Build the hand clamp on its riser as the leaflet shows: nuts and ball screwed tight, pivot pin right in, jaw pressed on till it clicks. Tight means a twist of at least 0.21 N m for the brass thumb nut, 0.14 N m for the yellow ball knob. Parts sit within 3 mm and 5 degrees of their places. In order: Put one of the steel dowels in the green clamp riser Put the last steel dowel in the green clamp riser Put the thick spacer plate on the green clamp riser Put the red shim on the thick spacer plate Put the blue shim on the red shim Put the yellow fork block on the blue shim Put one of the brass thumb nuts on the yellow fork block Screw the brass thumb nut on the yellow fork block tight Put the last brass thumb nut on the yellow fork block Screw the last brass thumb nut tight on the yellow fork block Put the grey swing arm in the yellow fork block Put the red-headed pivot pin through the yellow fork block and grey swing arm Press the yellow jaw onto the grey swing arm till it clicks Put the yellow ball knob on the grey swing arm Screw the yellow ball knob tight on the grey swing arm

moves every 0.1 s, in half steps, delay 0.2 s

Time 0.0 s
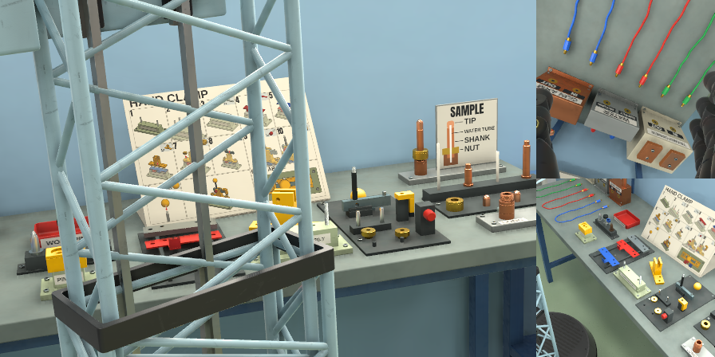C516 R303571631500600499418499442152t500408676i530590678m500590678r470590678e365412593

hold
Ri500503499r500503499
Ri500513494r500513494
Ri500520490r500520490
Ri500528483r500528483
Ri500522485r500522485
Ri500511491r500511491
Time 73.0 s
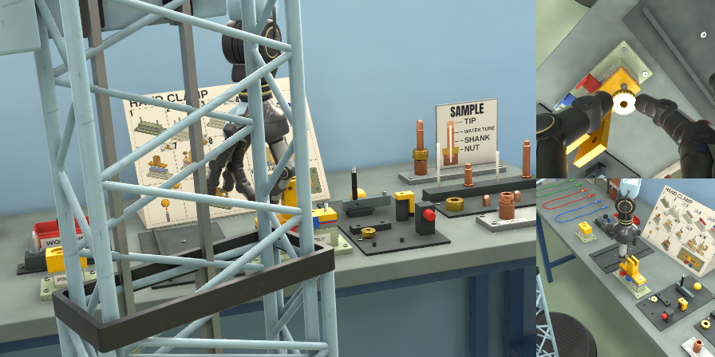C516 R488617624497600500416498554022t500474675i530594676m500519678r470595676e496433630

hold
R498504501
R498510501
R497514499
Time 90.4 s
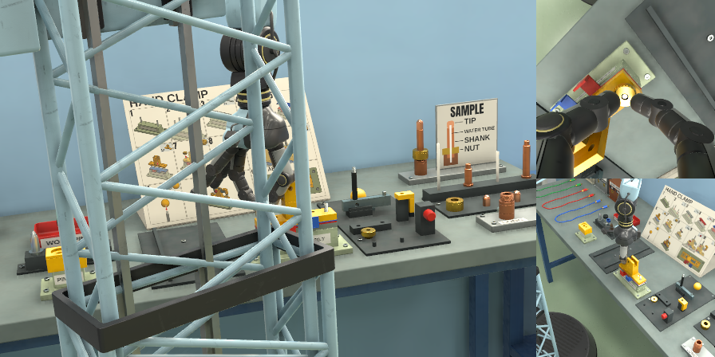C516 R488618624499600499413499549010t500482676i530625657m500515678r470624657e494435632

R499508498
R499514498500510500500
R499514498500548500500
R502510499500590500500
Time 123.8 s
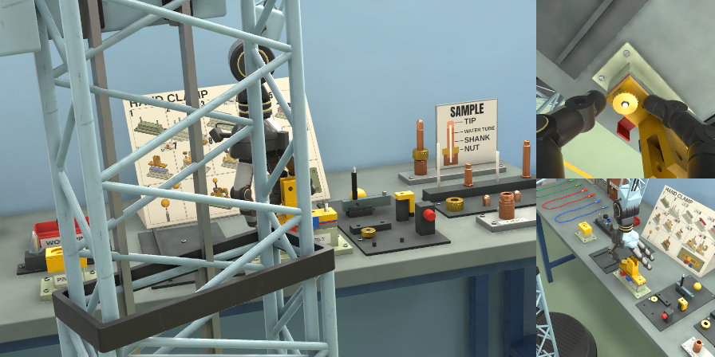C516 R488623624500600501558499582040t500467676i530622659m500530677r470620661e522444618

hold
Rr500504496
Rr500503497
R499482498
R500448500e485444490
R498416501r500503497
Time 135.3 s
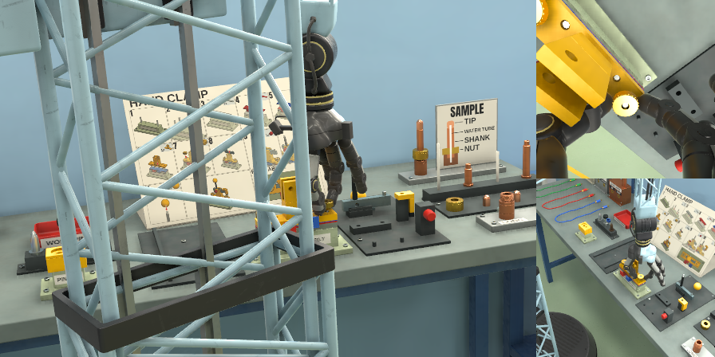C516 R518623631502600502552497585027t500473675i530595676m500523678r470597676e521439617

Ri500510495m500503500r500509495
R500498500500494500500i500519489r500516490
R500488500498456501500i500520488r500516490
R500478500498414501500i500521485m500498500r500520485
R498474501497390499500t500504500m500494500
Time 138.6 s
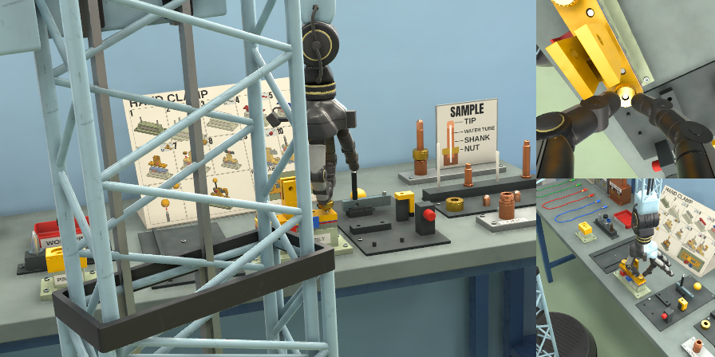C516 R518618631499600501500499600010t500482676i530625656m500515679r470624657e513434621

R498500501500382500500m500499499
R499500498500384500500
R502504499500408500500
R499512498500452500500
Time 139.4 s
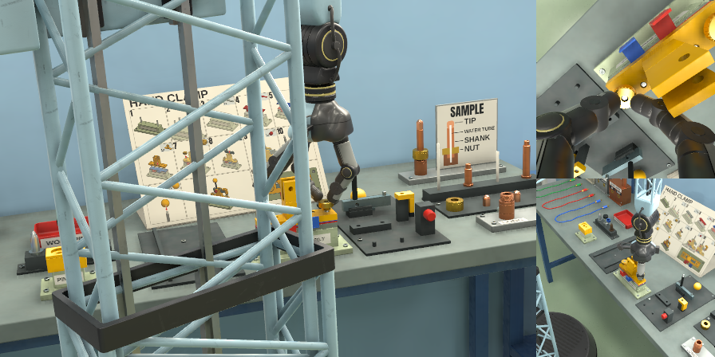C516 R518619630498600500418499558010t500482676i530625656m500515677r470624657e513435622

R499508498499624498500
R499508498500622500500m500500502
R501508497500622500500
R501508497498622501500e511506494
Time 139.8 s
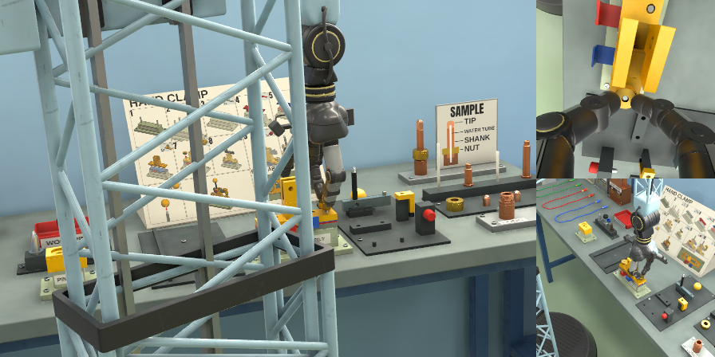C516 R518619631499600501497499600010t500482676i530625656m500515677r470624657e513435621

R499504498498598501500e507504496
R499498498498568501500e501496497
R499494498498518501500e489494506
R499496498500450500500e487496509
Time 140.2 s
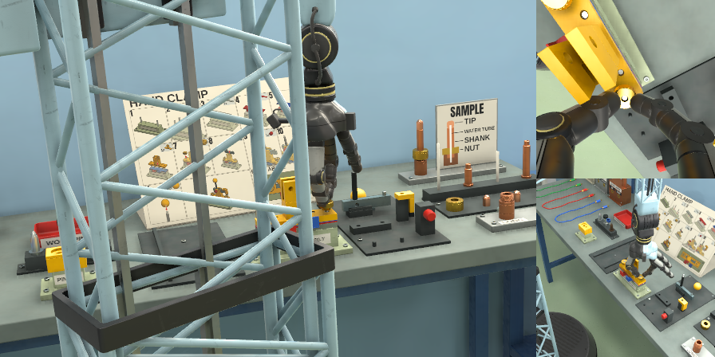C516 R518619631500600501551499586010t500482676i530625656m500515678r470624657e515435620

R497498499500400500500
R499500498500372500500m500500499
R502498499500354500500
R500498500500354500500
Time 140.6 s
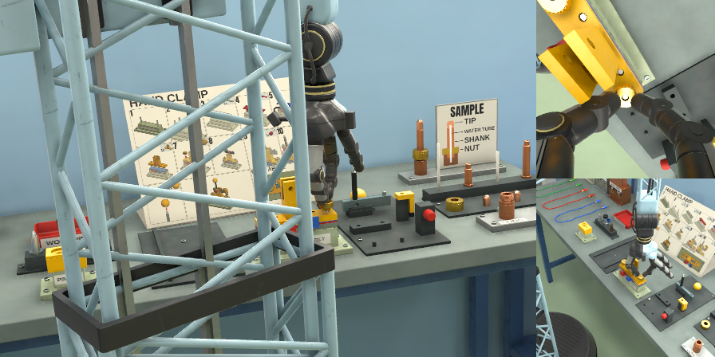C516 R518618631499600501512499599010t500482676i530625656m500516679r470624657e513434621

R500500500500364500500
R500500500500376500500
R500504500500408500500
R500512500500452500500
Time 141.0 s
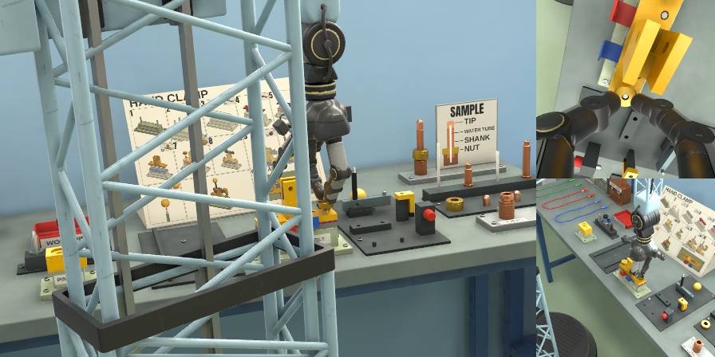C516 R518618630499600500433499574010t500482676i530625656m500516678r470624657e513434621

R499514498499512498500
R499508498499570498500
R499508498500608500500m500500501
R501508497500622500500
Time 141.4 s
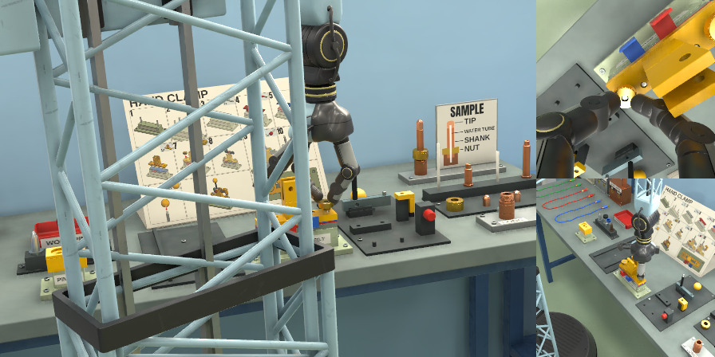C516 R518619631499600500424499565010t500482676i530625656m500515677r470624657e512435622

R501508497500622500500
R501508497500622500500
R501508497500622500500m500500502
R501508497498622501500
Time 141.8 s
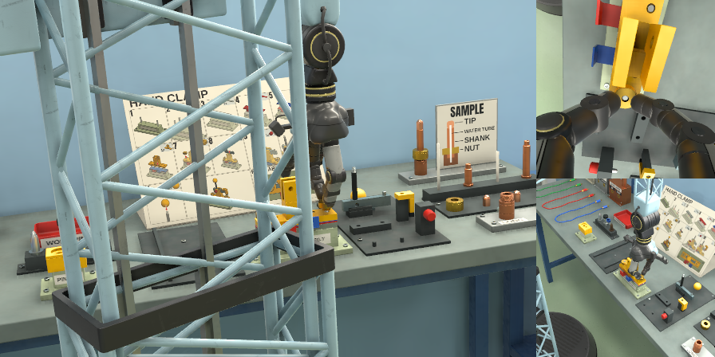C516 R518619631499600501496499600010t500482676i530625656m500516677r470624657e514435621

R499504498498598501500
R499498498500554500500
R499494498500492500500
R502494499500434500500
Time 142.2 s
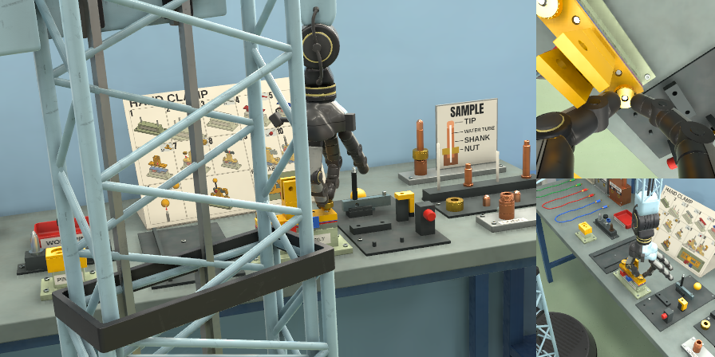C516 R518619631500600501555499583010t500482676i530625656m500515678r470624657e514435621

R500496500500396500500m500500499
R498500501500384500500
R500500500500382500500m500500499
R500500500499382498500
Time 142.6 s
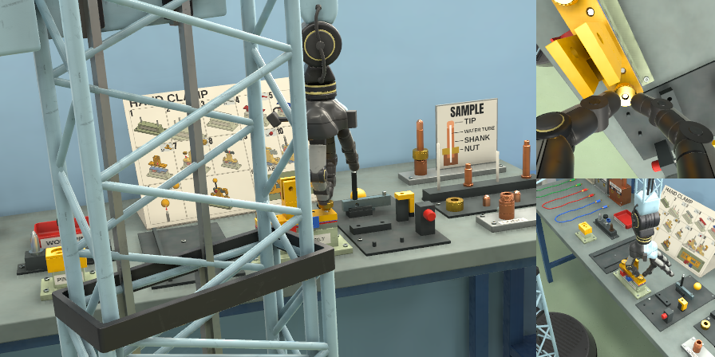C516 R518618631499600501510499599010t500482676i530625656m500516679r470624657e513434621

R499500498499382498500
R499500498500384500500
R501500497500408500500
R502500499500452500500
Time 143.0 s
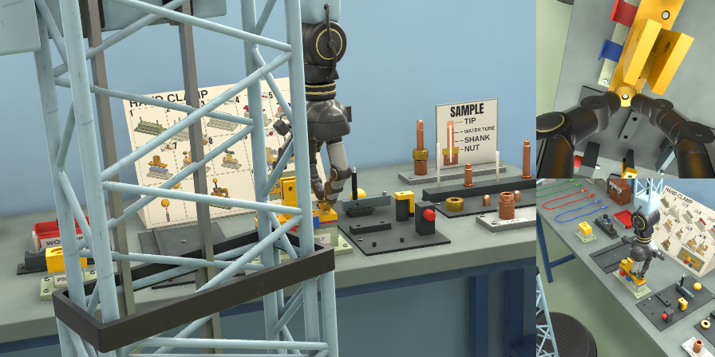C516 R518618630499600500433499574010t500482676i530625656m500516678r470624657e512434621

R498500501
hold
hold
R500508500
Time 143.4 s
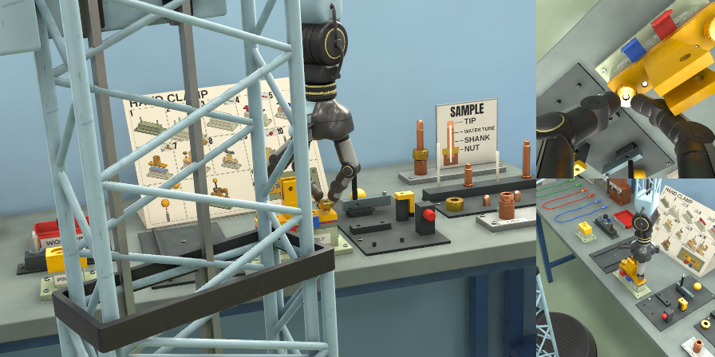C516 R518618630499600500413499549010t500482676i530625656m500516678r470624657e512434622

R500514500500508500500
R500512500500546500500
R502508499500590500500
R502508499500616500500m500500501
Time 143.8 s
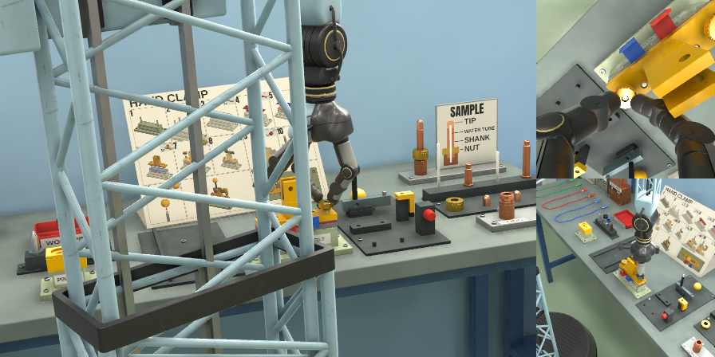C516 R518619630499600500415499553010t500482676i530625656m500515677r470624657e513435622

R502508499500620500500
R501508497500620500500m500500502
R501508497500620500500
R501508497498622501500
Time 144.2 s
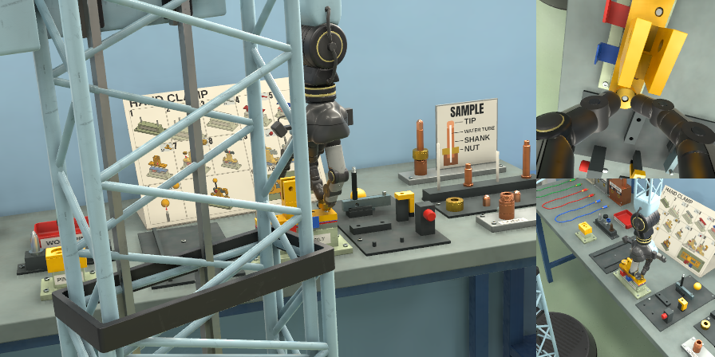C516 R518619631499600501477499597010t500482676i530625656m500516677r470624657e514435621

R501508497498614501500
R501500497498574501500
R499494498500522500500
R500494500499460498500
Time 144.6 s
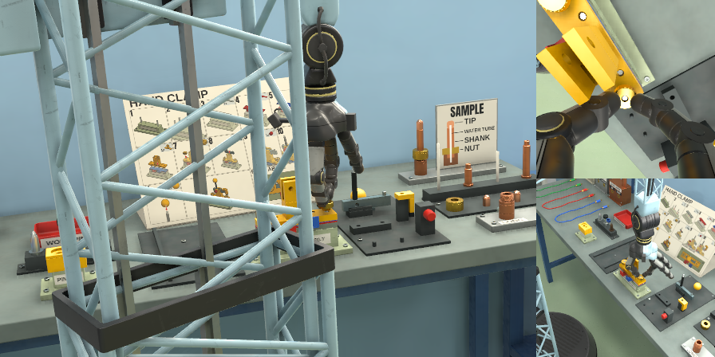C516 R518619631499600502556499583010t500482676i530625656m500516678r470624657e514435621

R500496500499412498500
R500498500498386501500m500500499
R500500500498380501500
R500500500500382500500
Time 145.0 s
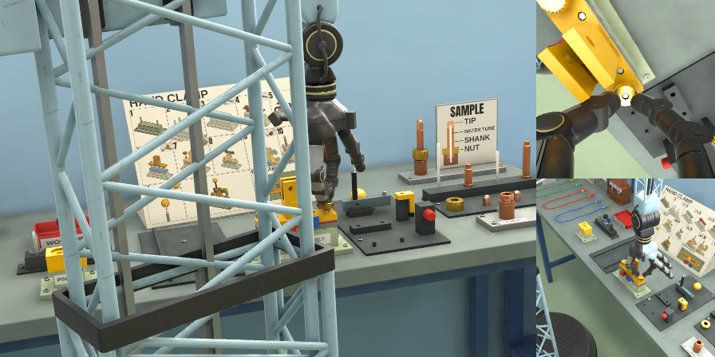C516 R518618631499600501521499598010t500482676i530625656m500516679r470624657e512434622

R499500498500382500500
R499500498500384500500
R500502500500390500500
R500508500500430500500
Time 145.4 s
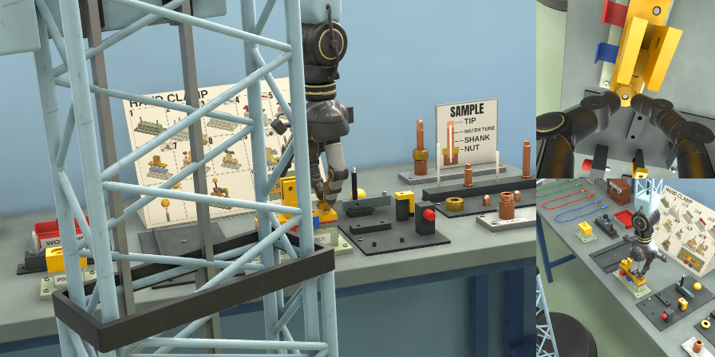C516 R518618630499600500433499574010t500482676i530625656m500516678r470624657e512434622

R500514500500480500500
R499512498500544500500
R501508497500592500500m500500501
R502508499499616498500
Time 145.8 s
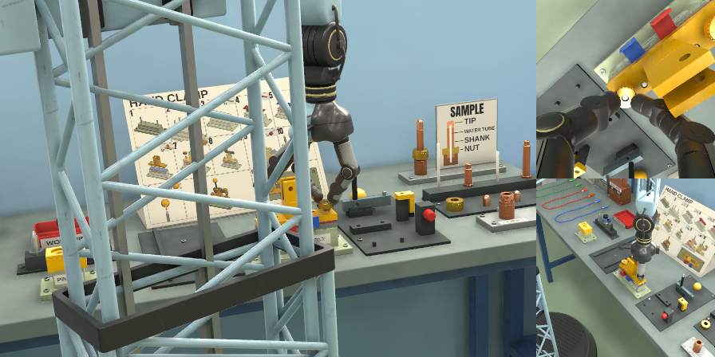C516 R518619631498600499415499552010t500482676i530625656m500515677r470624657e513436622

R501508497499622498500
R499508498500622500500
R501508497500624500500m500500502
R501508497500622500500
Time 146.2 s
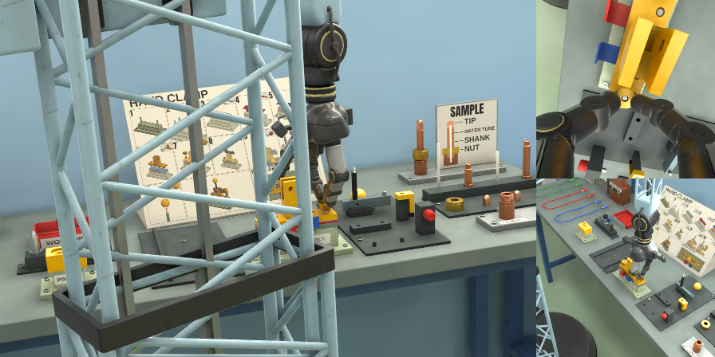C516 R518619631499600501476499597010t500482676i530625656m500515677r470624657e513436622

R499508498500614500500m500500502
R499500498498576501500
R499494498498526501500
R500496500498462501500
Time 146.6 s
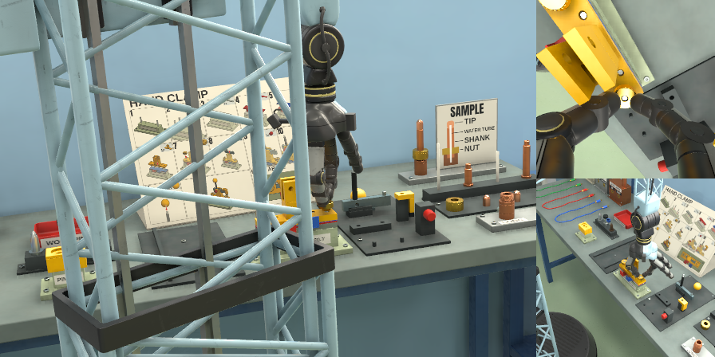C516 R518619631500600502555499583010t500482676i530625656m500516678r470624657e513435621

R498498501500412500500
R500498500500386500500m500500499
R499498498500382500500
R500500500500382500500
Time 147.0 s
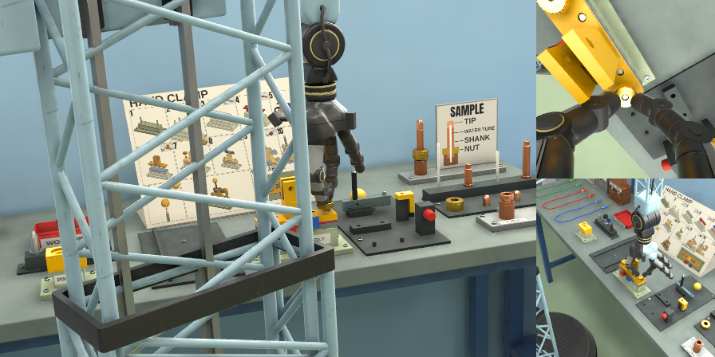C516 R518618631499600501510499599010t500482676i530625656m500516679r470624657e512435622

R499500498500382500500
R502500499500384500500
R500500500500392500500
R500508500500430500500
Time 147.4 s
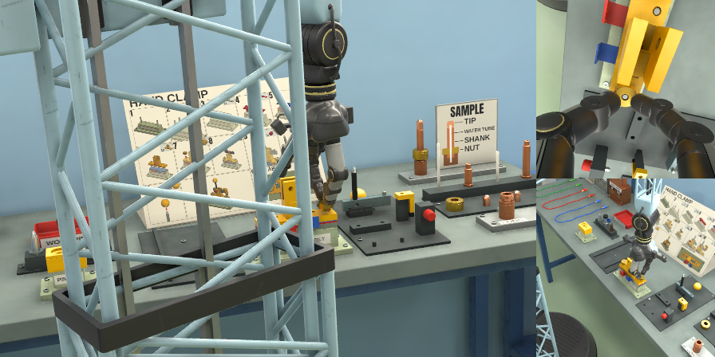C516 R518618630498600500441499581010t500482676i530625656m500516678r470624657e512435622

R499514498500480500500
R499512498499542498500
R501508497499590498500
R502508499500618500500
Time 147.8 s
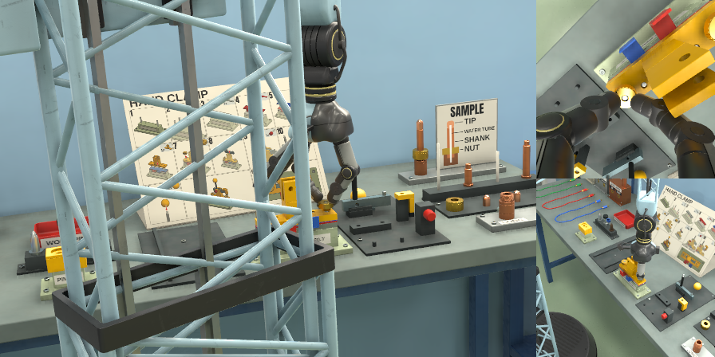C516 R518619630498600500415499553010t500482676i530625656m500515677r470624657e512436622

R502508499500624500500
R501508497500622500500
R501508497500622500500
R501508497500622500500m500500502
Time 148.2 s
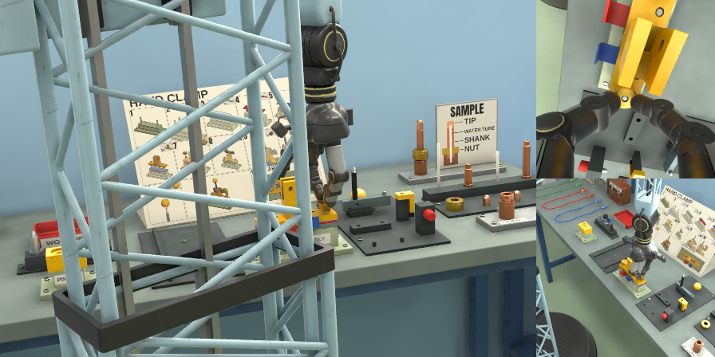C516 R518619631499600501476499597010t500482676i530625656m500516677r470624657e513436622

R501506497498614501500
R501500497498576501500
R500496500500526500500
R500496500499462498500
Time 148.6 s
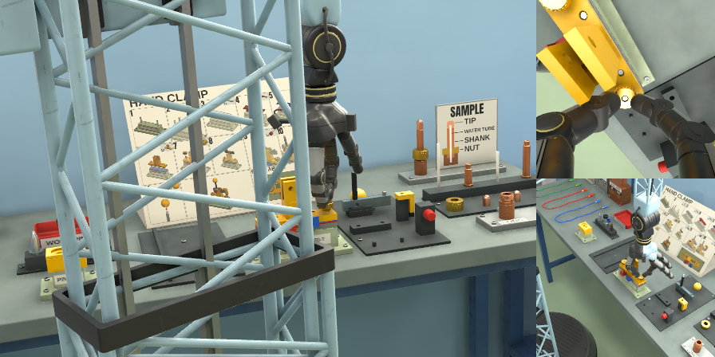C516 R518619631499600502552499585010t500482676i530625656m500515678r470624657e513435621

R500496500499412498500
R498498501500386500500m500500499
R500498500498382501500
R504500498498384501500
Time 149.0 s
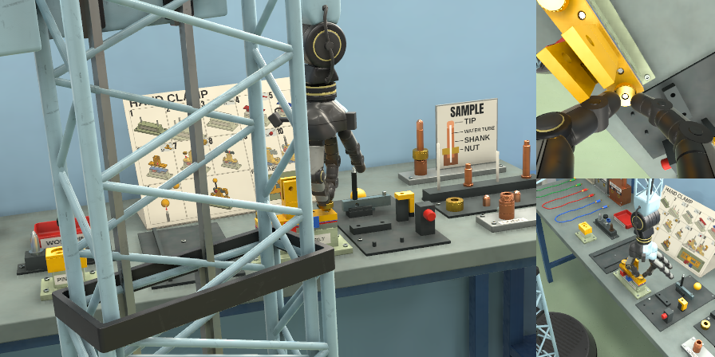C516 R518618631500600501520499598010t500482676i530625656m500516679r470624657e513435622

R500500500500384500500
R499500498500384500500
R499500498500390500500
R500500500500428500500
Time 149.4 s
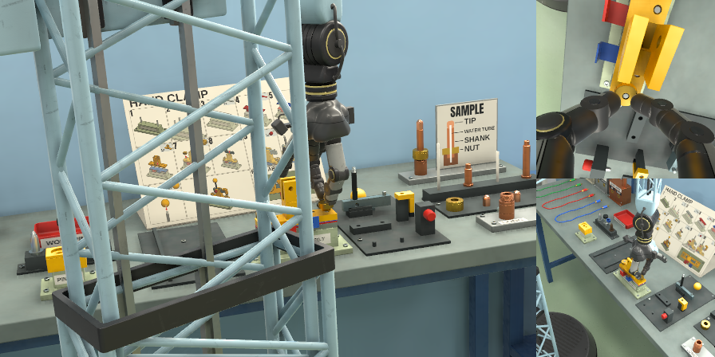C516 R518618631498600500441499581010t500482676i530625656m500516678r470624657e512435622

hold
hold
R499500498500502500500
hold
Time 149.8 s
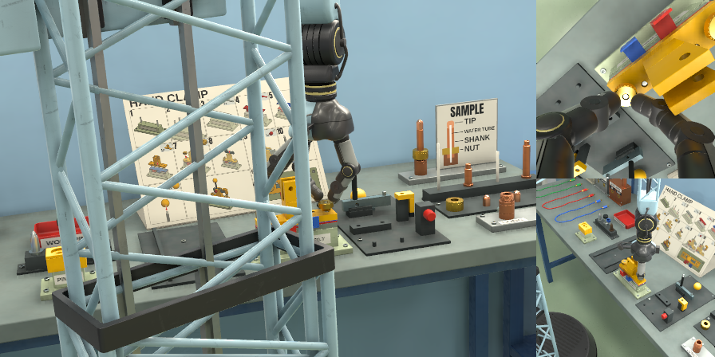C516 R518618631499600499413499549010t500482676i530625656m500516678r470624657e512435622

R499504498
R500512500
R500514500500526500500
R500510500500570500500
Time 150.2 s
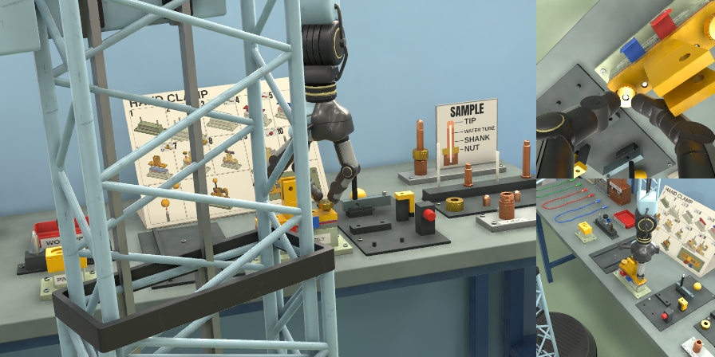C516 R518619630498600499413499550010t500482676i530625656m500516678r470624657e513436622

R502508499499604498500
R502508499499618498500m500500501
R502508499500620500500
R501508497500622500500
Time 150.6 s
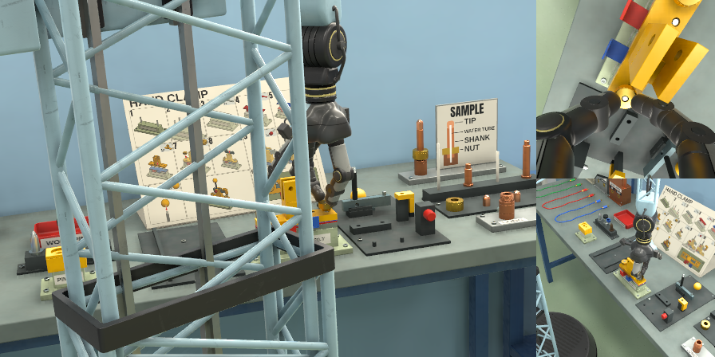C516 R518619631499600500457499590010t500482676i530625656m500516677r470624657e512436622

R501508497500620500500m500500502
R499508498500620500500
R499504498500596500500
R499498498498552501500
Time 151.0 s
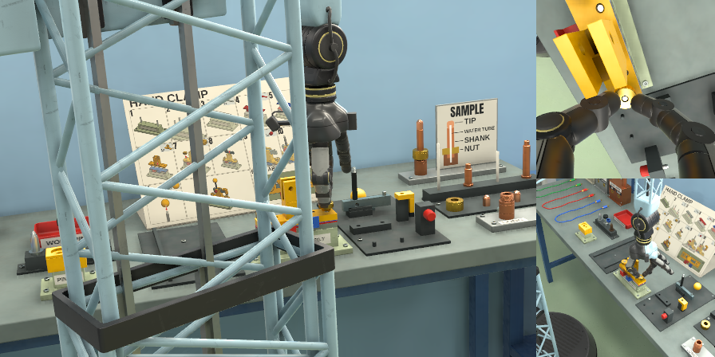C516 R518619631500600502547498588010t500482676i530625656m500515678r470624657e513436621

R500494500498490501500t500500499
R500496500499432498500
R500498500499396498500m500500499
R499500498500382500500t500500501
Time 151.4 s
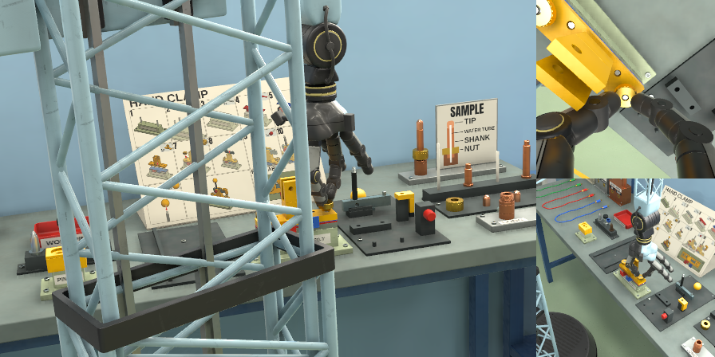C516 R518619631499600502540499591010t500483675i530625656m500516679r470624657e513435621

R500498500498380501500t500500501
R500498500500382500500
R500500500500384500500
R499500498500384500500
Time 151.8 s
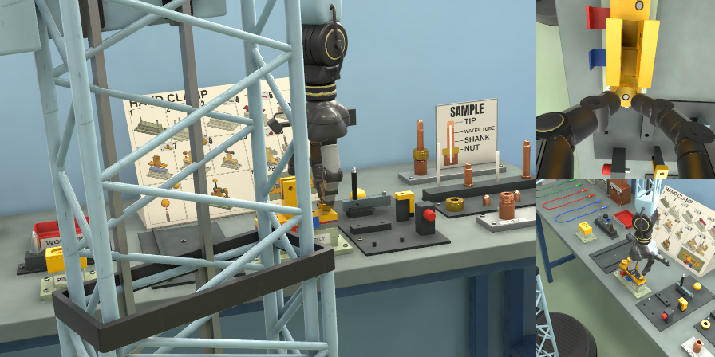C516 R518618631499600500459499591010t500482676i530625656m500516678r470624657e512435622

R500504500499408498500
R500512500500452500500
R499514498500512500500
R501508497500570500500
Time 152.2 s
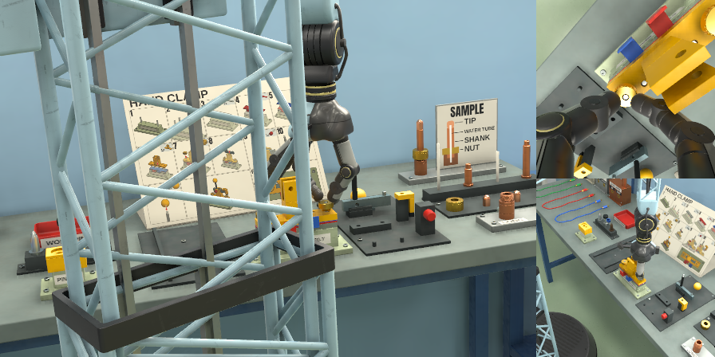C516 R518619631499600499413499549010t500482676i530625656m500516678r470624657e512436622

R501508497500608500500
R499508498500622500500m500499501
R501508497500622500500t500499500
R501508497500622500500
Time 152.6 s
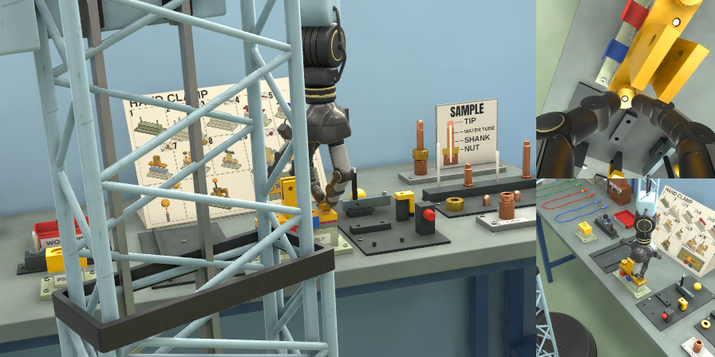C516 R518619631499600501466499594010t500483676i530625656m500516678r470624657e513436622

R499508498498622501500
R499508498498622501500m500498501
R499504498500596500500
R498498496500552500500
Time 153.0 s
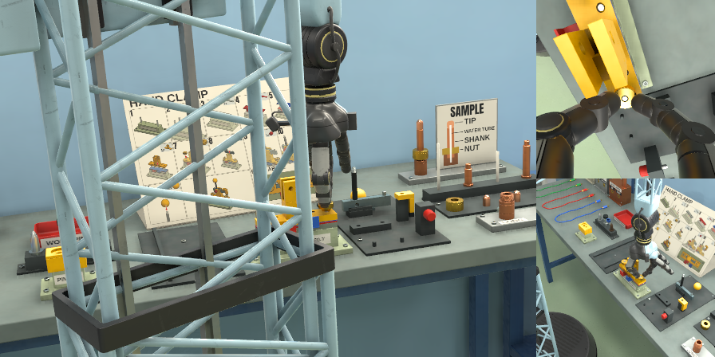C516 R518619631500600501546499589010t500482676i530625656m500516678r470624657e513436622

R499494498500492500500
R499496498498434501500m500499500
R500498500498398501500
R500500500500384500500
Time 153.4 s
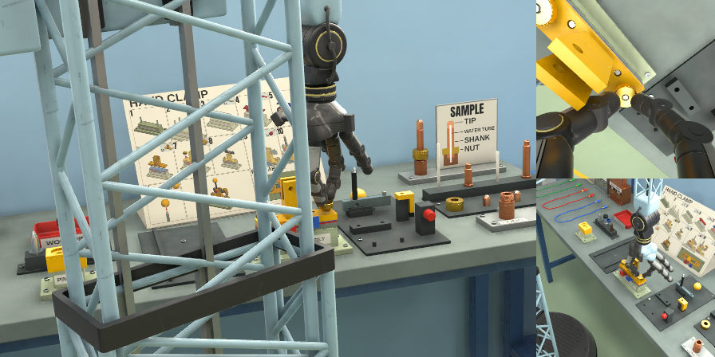C516 R518619631499600501540499592010t500482676i530625656m500516679r470624657e513435621

R500498500500382500500m500500499
R499498498500382500500
R500500500499384498500
R500500500500384500500
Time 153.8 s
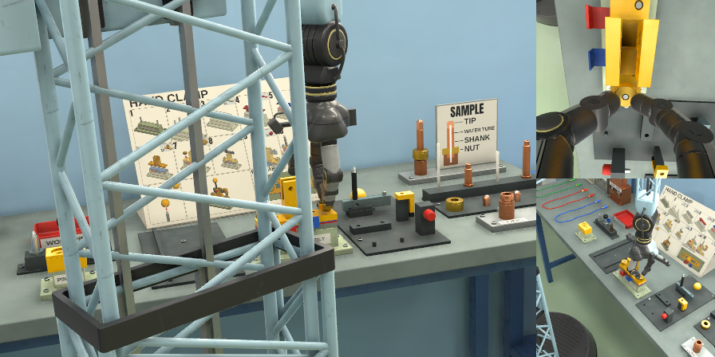C516 R518618631498600500459499591010t500482676i530625656m500515678r470624657e512435622

R500504500500408500500
R501512497500452500500
R499514498500512500500
R499510498500570500500
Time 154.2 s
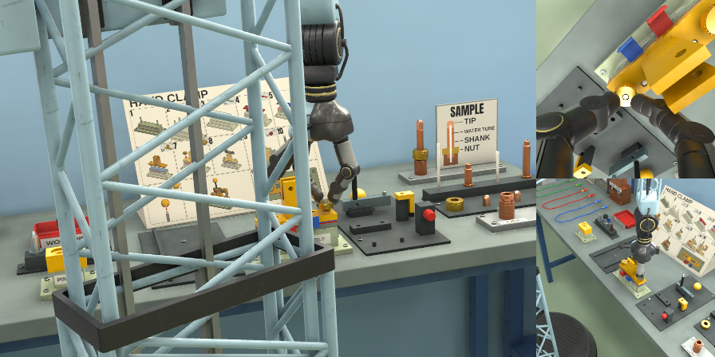C516 R518619631499600500413499549011t500482676i530625656m500516677r470624657e512436622

R501508497500608500500t500501500
R501508497499622498500t500505499i500499502m500495499r500498502
R501508497499622498500t500508497i500496504m500490496r500493506
R499508498500622500500t500510496i500493506m500485495r500493506
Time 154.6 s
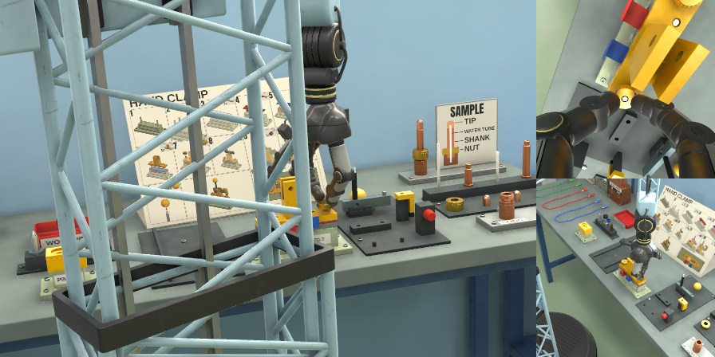C516 R518620631499600501457499590010t500483676i530625656m500516677r470624657e513436622

R501508497500622500500i500493506m500487495r500492506
R503508496498622501500t500505498i500492506r500492506
R501504497498598501500i500492506r500492506
R501496497500554500500i500492506m500488496r500492505
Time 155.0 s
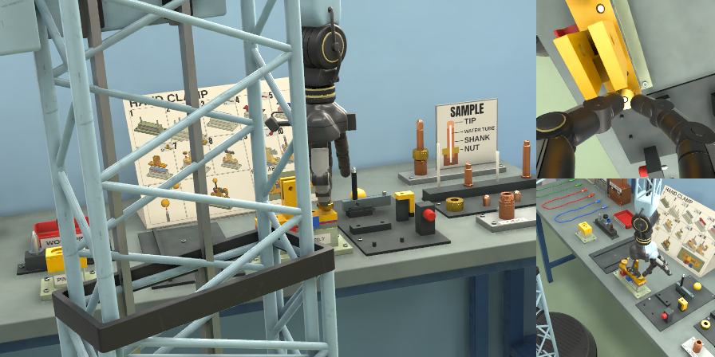C516 R518620631499600501537499593006t500486674i530617663m500515677r470615665e512436622

R501492497500492500500i500492505r500492505
R498494496500434500500i500492505r500492505
R497498499499396498500t500494502i500515488m500507503r500516489
R500500500499384498500i500516489r500516489
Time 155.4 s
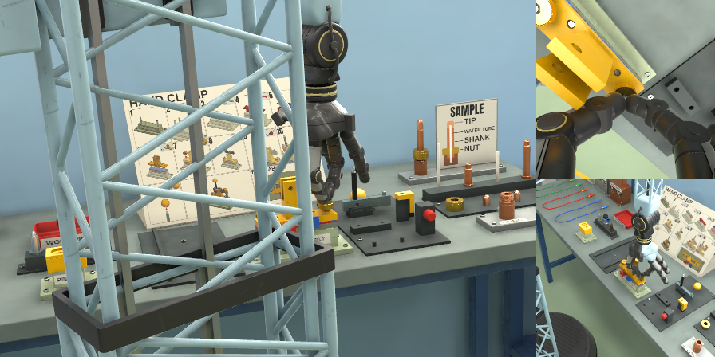C516 R518619630499600501531499595000t500488673i530607670m500508675r470605671e513435621

R501500502500382500500i500515488r500514489
R502500499500384500500i500506495r500507494
R501500497500384500500
R500500500500382500500
